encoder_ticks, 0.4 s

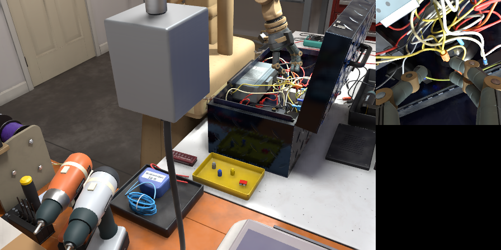R joints -95 26 104 -8 33 -67, 22 392 190, -3 36 -93, -90 40 18, 24, tips 0 -20 122, 10 19 123, -10 19 123. Torso joints 445. Camera 991 669 647, -70 -46 -54, -52 85 -5
962,2349,3230,1952,2420,1282,24,0,-20,122,10,19,123,-10,19,123,445

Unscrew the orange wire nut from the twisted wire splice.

840,2490,3053,1591,2587,1549,23,0,-20,122,10,19,123,-10,19,123,445
